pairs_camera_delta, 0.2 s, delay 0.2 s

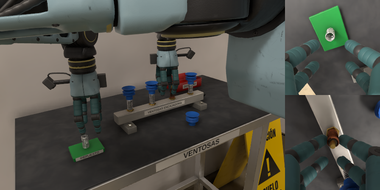R 82 -18 720, 5 93 36, 15 35 -92, 14, tips 19 -14 132, 19 16 131, -19 14 131, -19 -14 131. L -129 69 540, 4 93 36, -15 -35 92, 34, tips 19 25 131, 19 -26 131, -19 -29 131, -19 29 131. Base. Camera 333, -5 -93 -36

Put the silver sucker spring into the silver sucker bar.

R: position x=+0 y=-5 z=-2 grip=-14 thumb thumb_x=+0 thumb_y=+13 thumb_z=-6 index index_x=+0 index_y=-20 index_z=-9 middle middle_x=+0 middle_y=-18 middle_z=-9 ring ring_x=+0 ring_y=+18 ring_z=-9 | L: position x=+0 y=+37 z=+10 rotation rx=+0.0 ry=-0.1 rz=+0.1 grip=-6 thumb thumb_x=+0 thumb_y=-2 thumb_z=+0 index index_x=+0 index_y=+3 index_z=+0 middle middle_x=+0 middle_y=+4 middle_z=+0 ring ring_x=+0 ring_y=-4 ring_z=+0 | base forward=+0 left=+0 turn_left=+0.0
